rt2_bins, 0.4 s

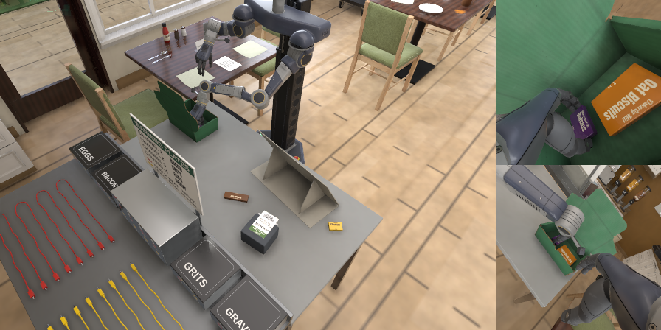R 358 -234 1003, 3 -8 -100, 94 35 0, 80, tips 15 -1 124, 23 94 125, 6 94 126, -10 40 66, -21 39 60. L 579 -69 802, 0 17 -98, -100 -2 0, 57, tips 15 -10 124, 24 -83 125, 7 -82 125, -10 -43 56, -22 -42 51. Base. Camera 1326 1132 2035, -46 -48 -75, -72 69 0

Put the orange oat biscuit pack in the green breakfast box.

0 128 128 128 128 128 128 41 128 128 128 128 128 128 128 128 128 128 128 128 128 128 128 128 128 126 128 128 128 85 128 144 129 128 119 128 128 119 129 128 128 128 128 128 128 128 128 128
